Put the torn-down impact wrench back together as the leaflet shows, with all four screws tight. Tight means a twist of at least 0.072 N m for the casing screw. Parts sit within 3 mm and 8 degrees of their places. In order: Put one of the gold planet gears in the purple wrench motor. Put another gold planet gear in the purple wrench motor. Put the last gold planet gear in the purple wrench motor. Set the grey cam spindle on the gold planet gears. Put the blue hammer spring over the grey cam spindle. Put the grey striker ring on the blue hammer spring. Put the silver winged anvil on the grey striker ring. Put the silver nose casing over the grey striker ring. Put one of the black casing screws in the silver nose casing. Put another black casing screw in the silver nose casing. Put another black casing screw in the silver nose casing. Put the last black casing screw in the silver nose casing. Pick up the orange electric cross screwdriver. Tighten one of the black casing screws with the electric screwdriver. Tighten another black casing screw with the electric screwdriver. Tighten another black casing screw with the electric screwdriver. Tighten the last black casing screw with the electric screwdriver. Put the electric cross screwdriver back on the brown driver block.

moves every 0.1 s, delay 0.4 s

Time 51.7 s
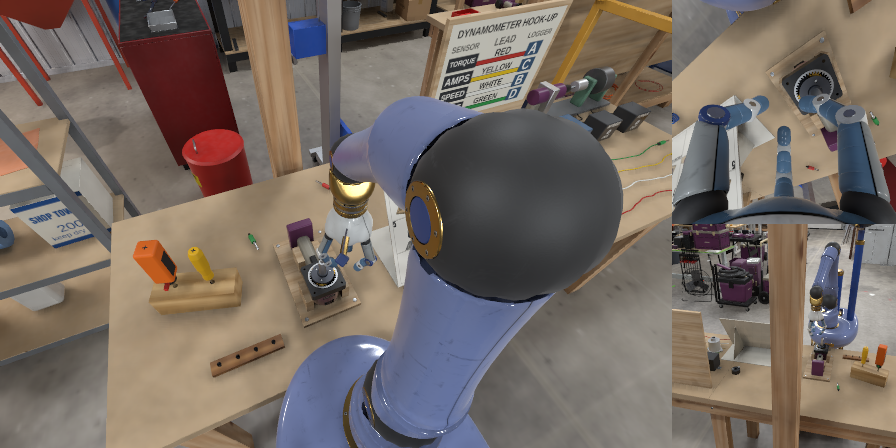C550 R510638339498600498422500562042t500471647i525515646m475515646e523531277

R560518511500511498500
R557528517500512498500
R554532519501512498500
R552533520501511498500
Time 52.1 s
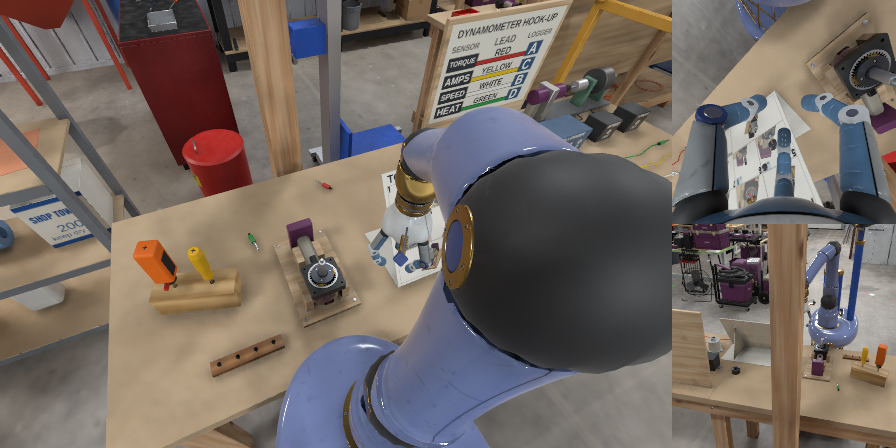C550 R535634336499600500431499573046t500469647i527515646m473516646e526531271

R552534520501510498500
R553535520501510498500
R552535519502509498500
R547532517502507498500
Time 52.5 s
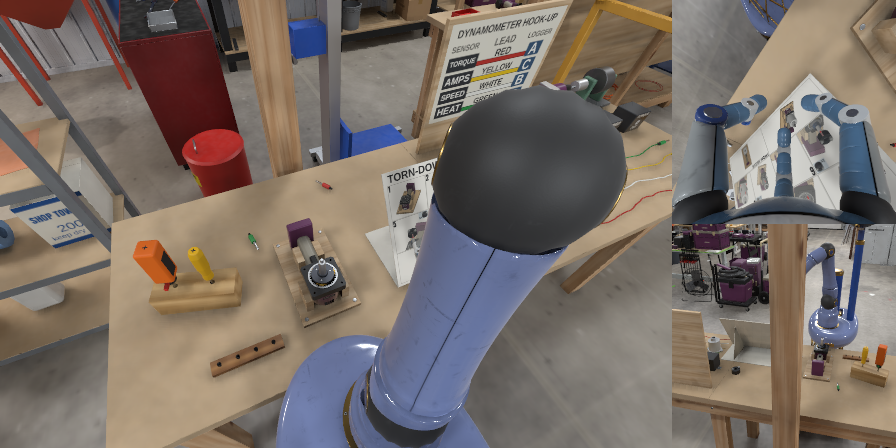C550 R559644342499600500445500583046t500469647i527515646m473516646e528533289

R540529515501506498500
R528525511501504499500
R518521507
R508513503501501499500
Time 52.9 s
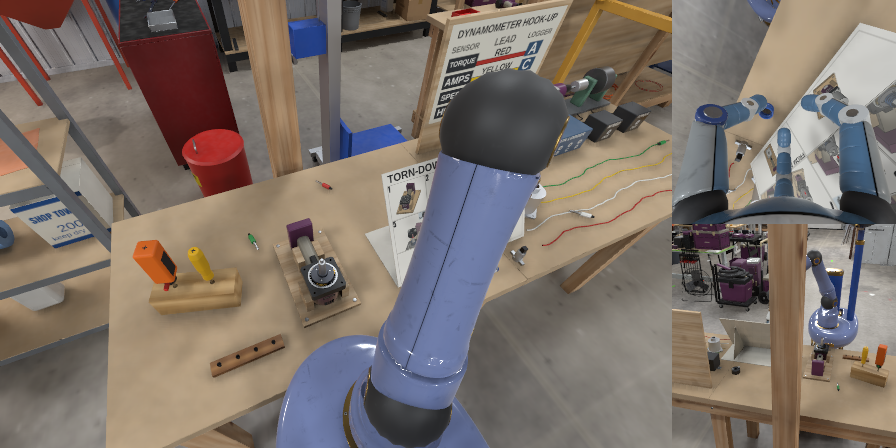C550 R580658350500600500457500590046t500469647i527515646m473516646e537541311

hold
hold
hold
R500508501500497500500
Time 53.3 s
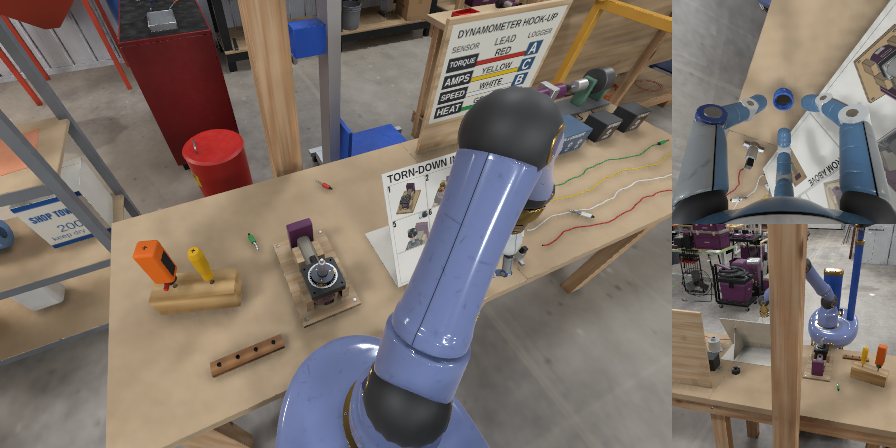C550 R592669355501600501462499593046t500469647i527515646m473516646e546550322

R500516501500495500500
R500520502500494500500
R499519501500495500500
R500513500500497500500
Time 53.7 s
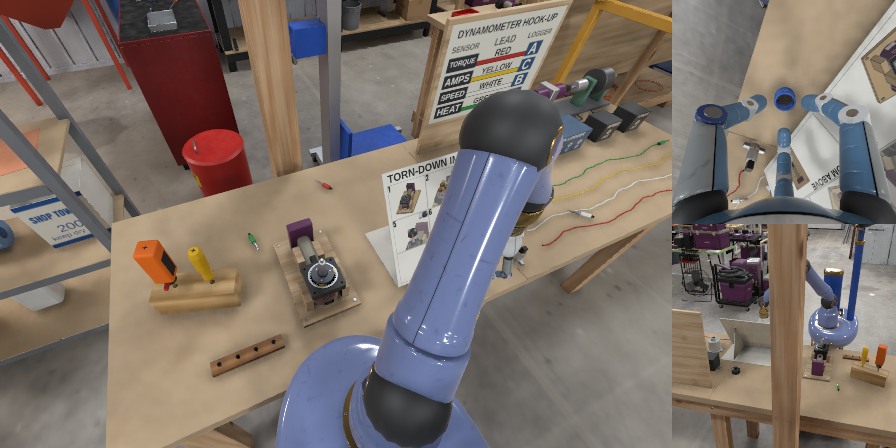C550 R593670355501600501463499593046t500469647i527515646m473516646e546551322

R500506501t500503500i498499500m502499500
Rt500505500i496498500m504498500
Rt500505500
Rt500505500i496498500m504497500
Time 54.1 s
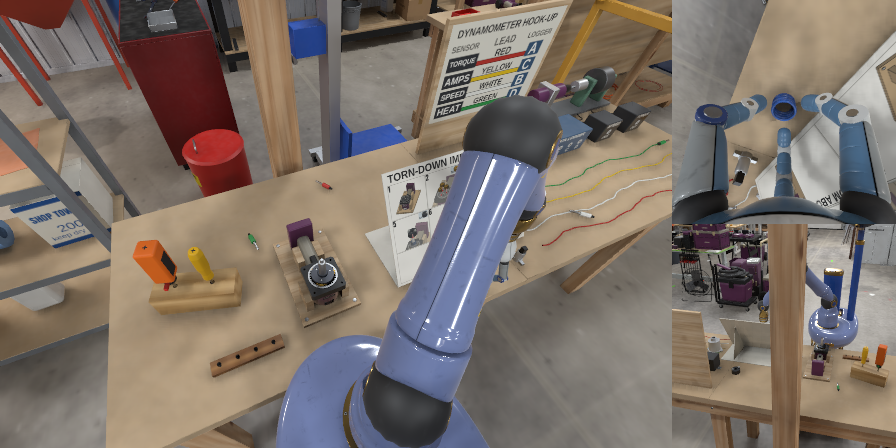C550 R593678356501600501456500590046t500469647i527515646m473516646e550555325

Rt500505500i496498500m504497500
Rt500505500i496498500m504497500
Rt500505500i496498500m504498500
Rt500506500i496497500m504498500
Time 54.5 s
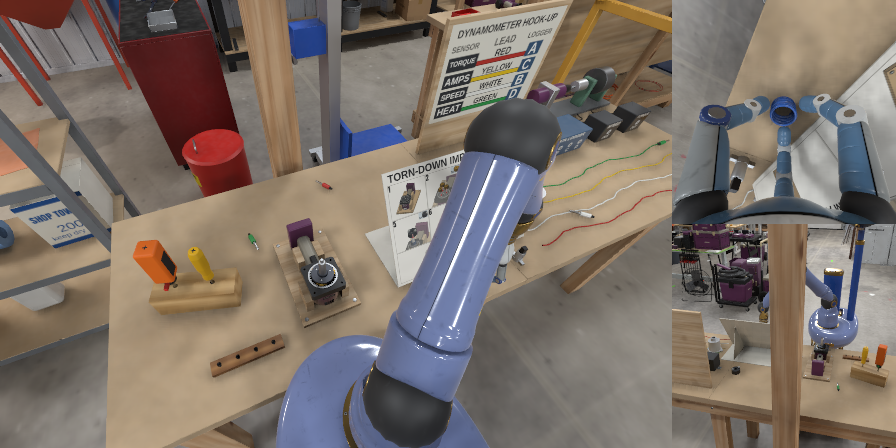C550 R593679356501600501455499589039t500473647i524514646m476514646e550555326

Rt500501500i500499500m501500500
Rt500505497i494496497m506496497
Rt500510495i487492494m513492494
R500497500t500514493i483490491m516490491
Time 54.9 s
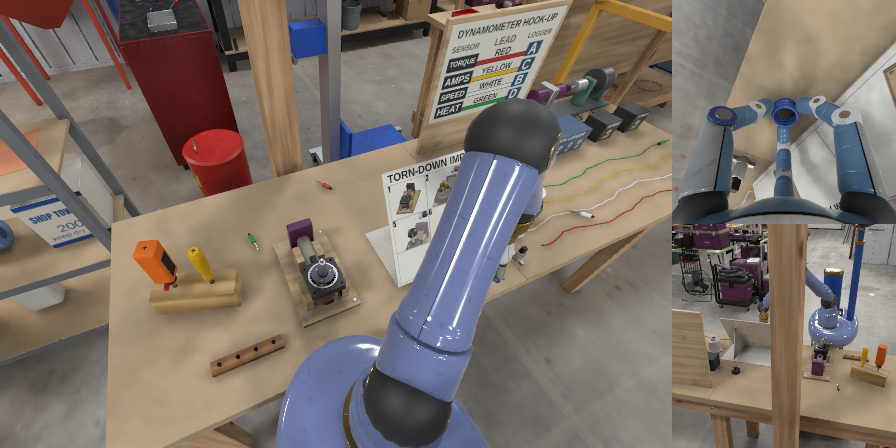C550 R593679356501600501455499589029t500479647i520512647m480511647e550555326

R500492499
R500481500
R500473501
R500480500t500510496i486493494m512492494
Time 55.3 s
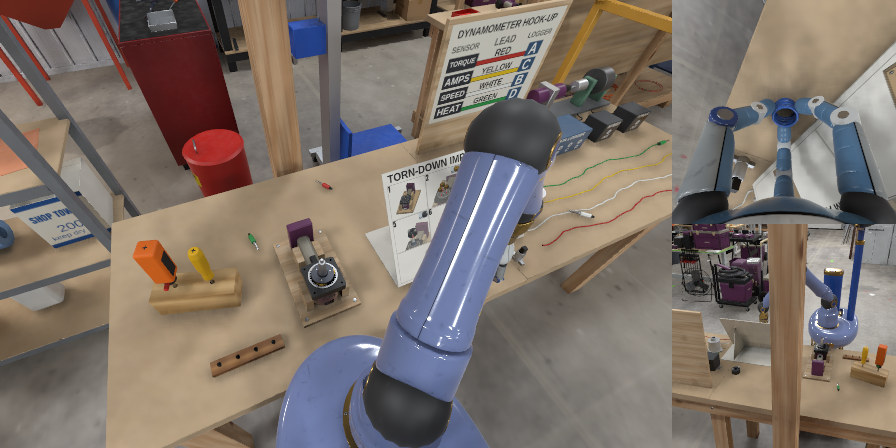C550 R593679356501600501455499589027t500480646i519511646m481511646e550555326

R500492500500500500500t500512495i485492492m514492493
Rt500510495i486493493m512492494
Rt500509496i489494495m510494495
R498498500500499500500
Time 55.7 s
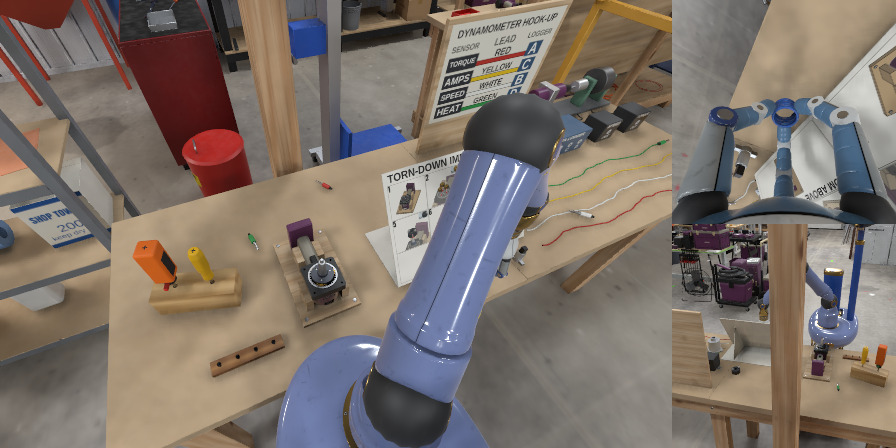C550 R593672356501600501455499589025t500481646i519511646m482511646e548552323

R490492499500498500500
R480484497500496500500
R467475495500493500500
R458469494500490500500
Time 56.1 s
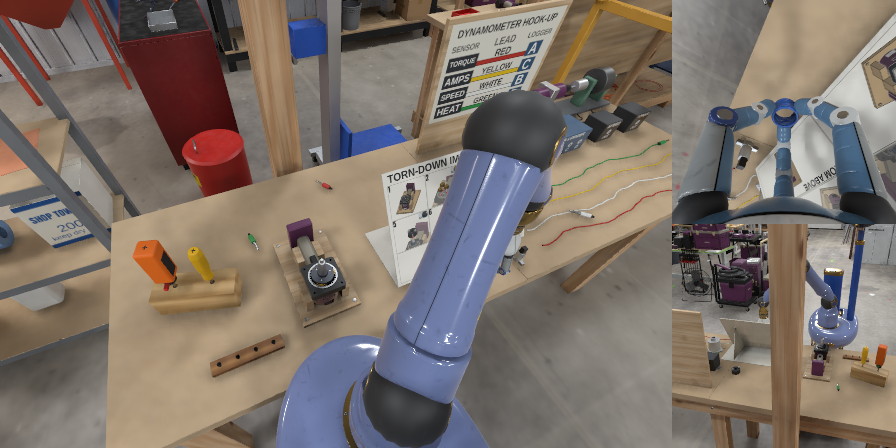C550 R593670356501600501455499589026t500480646i519511646m481510646e547551322

R454464494500487500500t500510496i488493494m512493494
R453462494499484501500t500511495i486492493m514492493
R452460494499482501500t500512495i484491492m516491492
R451460493499482501500
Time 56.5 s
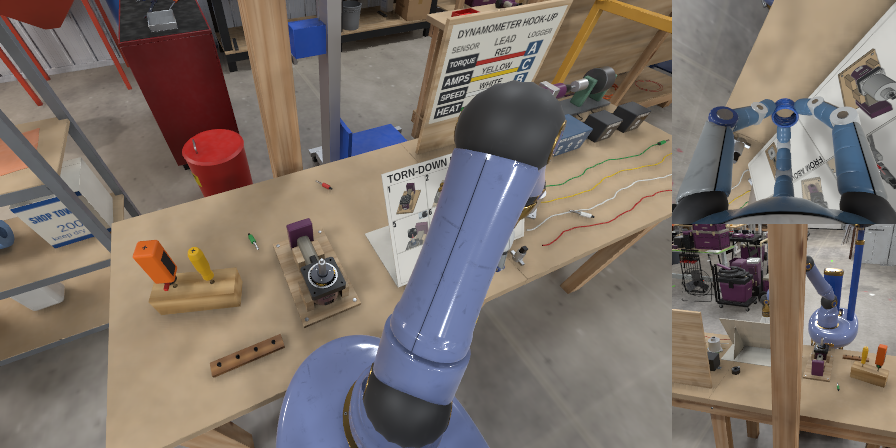C550 R585664355501600502450499586026t500480646i519511646m481511646e541546317

R450461492499481501500m515491492
R448463492499480501500
R445471492499479501500
R442480491499479501500
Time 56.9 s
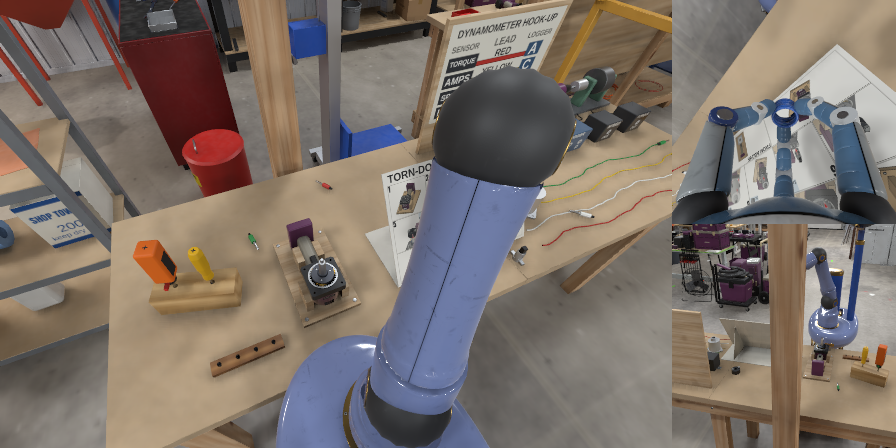C550 R566648353501600503432499573026t500480646i519511646m481511646e531536300

R439490491499481501500
R438496491499482501500
R437500490499482501500
R438501489499483501500
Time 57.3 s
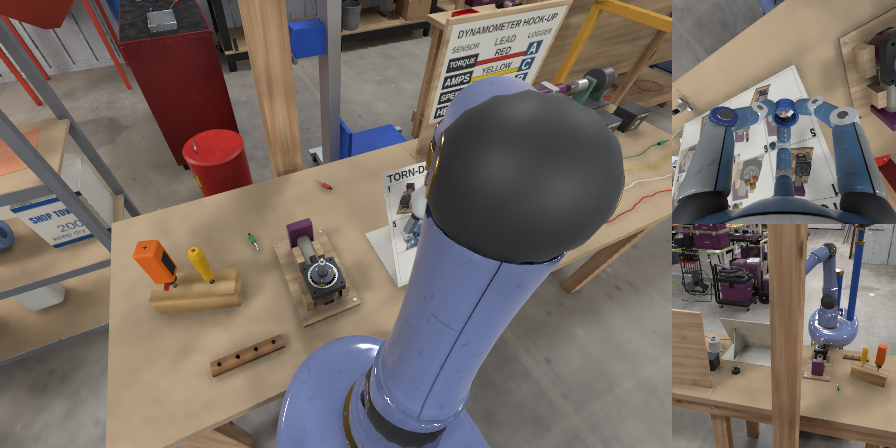C550 R545634350501600503414499551025t500481646i519511646m481510646e526532283

R443502490499487501500
R451502492500490501500
R460503494500493501500
R471504496500495501500
